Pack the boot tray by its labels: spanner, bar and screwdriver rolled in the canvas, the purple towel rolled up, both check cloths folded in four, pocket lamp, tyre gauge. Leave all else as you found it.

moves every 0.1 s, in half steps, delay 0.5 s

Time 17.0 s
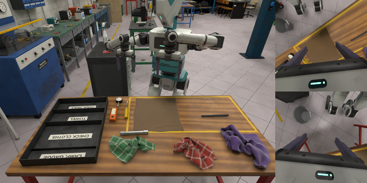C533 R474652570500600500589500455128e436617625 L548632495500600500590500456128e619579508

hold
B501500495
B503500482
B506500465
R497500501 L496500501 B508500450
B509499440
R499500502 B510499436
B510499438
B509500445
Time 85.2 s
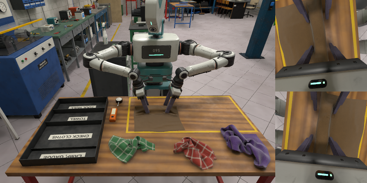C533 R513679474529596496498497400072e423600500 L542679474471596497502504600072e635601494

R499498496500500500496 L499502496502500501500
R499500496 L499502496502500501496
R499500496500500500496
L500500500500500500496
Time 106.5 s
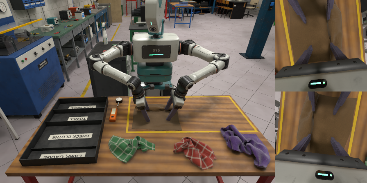C533 R513677457529595514498515401089e434601493 L542678457471594516502484599080e624603488

R501490496502500501492 L499492497503500499493
R503484499500500500500 L498484499500500500494
R503480505498500499484 L499480504500500500487
R503478511496500499500 L501478509497500501500e511480506
R503478516496500499492e487480508 L500476513496500501481
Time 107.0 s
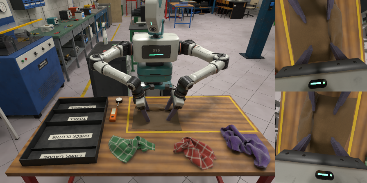C533 R513677457529595514498515401089e435602493 L542677457471594516502484599079e624603488

R504482518496500499500 L501480517496500501500
R504488520496500499487 L502488520495500503488
R502496526496500499500 L503496524493500502500
R502500532494500498487 L501498528494500500488
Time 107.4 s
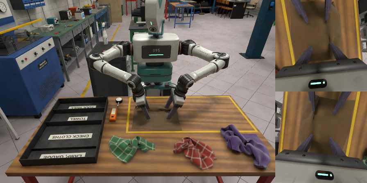C533 R513673457529595514498515401073e434600493 L542674458471594517502483599073e624602488

R501502540494500500500 L501500536494500500500
R499502546494500500487 L501500540494500500488
R500502551494500500500 L502500545494500500500
R500504551494500500487 L501500547494500500488
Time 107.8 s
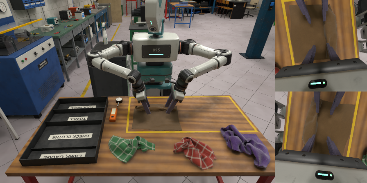C533 R514670461530595511498512401052e432597495 L542671461470594513502487599048e627597490

R503504547494500500500 L500502544496500501500
R502506543496500501487e491492509 L499504540496500501488
R501506534498500499500e493492508 L500504532
R500504525 L501504523
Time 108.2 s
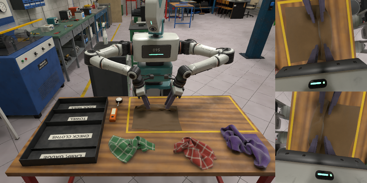C533 R514670471531595505498506400026e427596498 L542670470470595507502493600024e632596493

R501506517500500500500 L501506515500500500500
R501510509 L501512511
R500514506 L500516506
R498514506 L500516506
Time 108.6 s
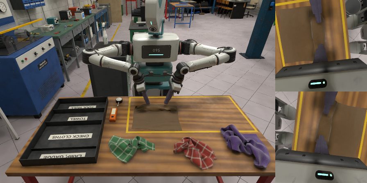C533 R515672481530595501498502400000e423594501 L542671479470595503502497600000e635595495

R499512504 L501514504
R499510504 L501512504
hold
hold
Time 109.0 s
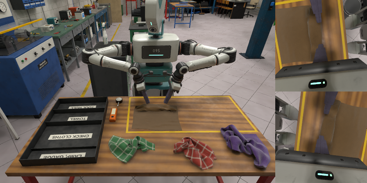C533 R515673484531595501497501400000e422594502 L542673482470595503502498600000e636596496

L499500497
hold
hold
hold
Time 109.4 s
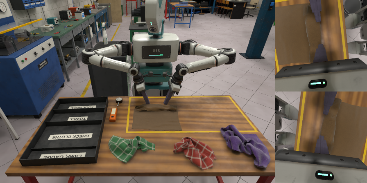C533 R515674485531595500498501400000e422595502 L542675483470595503502498600000e636598496

R498510499 L499500496498500499500
R497510495 L496500492
R496510492 L495502490497500501500
R496510488 L496502486
R496510486 L499502485
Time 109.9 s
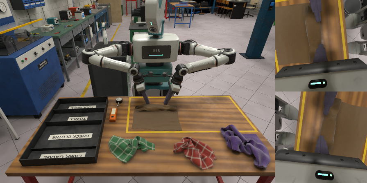C533 R515674485531595500498501400000e422595502 L542675483470595503502498600000e636598495

R497510484499500502500 L499500485
R497510482 L499500483
R498510480 L500502481
R499510478 L499502478e495494496
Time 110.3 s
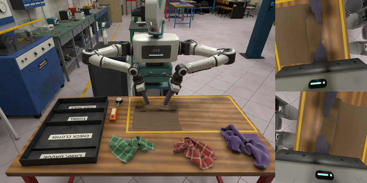C533 R514674484531595501498501400000e422595502 L542676481469595501502499600000e636598495

R499510477 L499502478
R497510476 L499502478
R497510478 L498502480
R498510480 L498500480
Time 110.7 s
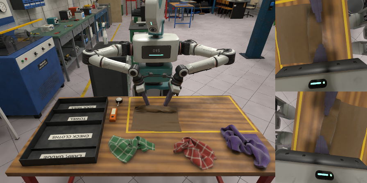C533 R514674480531595500498501400000e423596501 L541675478469595501502499600000e635598495

R497510482 L499502483
R499510485 L500502487
R499510489 L499502491
R498510493 L500502494
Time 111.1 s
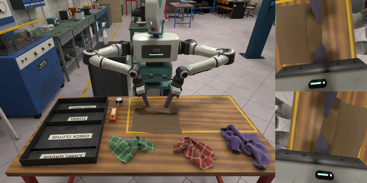C533 R514674476531595500498501400000e424596500 L541676474469595501502499600000e634598494

hold
hold
hold
hold
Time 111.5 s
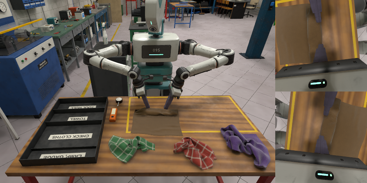C533 R514674473531595500498501400000e425596500 L541676471469595501502499600000e633598493

hold
L499502497
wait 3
R497502495499500502514 L501492496499500497514
R498492493501500504507 L504480495499500496507
R499484491501500504500 L506474496499502496500
R497478491499498504500 L506474494499504496504
R493482489496490505495 L508480488497514495500
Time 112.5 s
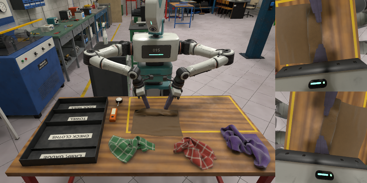C533 R514674472531595500498501400000e425596499 L541676470469595501502499600000e633598493

R491488484496482505507 L508488482496526494509
R487492477496476505500 L512492477494532494500
R480494470496472507509 L511492472494534494503
R478494465494468506500 L512492464494536494500
